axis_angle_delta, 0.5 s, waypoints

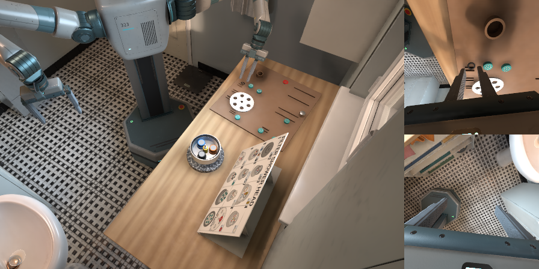R 446 -403 251, 0 0 -100, 0 -100 0, 128. L 345 469 49, 26 -38 -89, 75 66 -6, 31. Base. Camera 1245 -96 1088, -52 18 -84, 35 94 -1

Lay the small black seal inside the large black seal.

right position: 0.0 0.0 0.0
left position: 0.6 -0.9 -2.2; rotation: -0.87 -0.46 0.16 0.4
base: 0.0 0.0 0.0
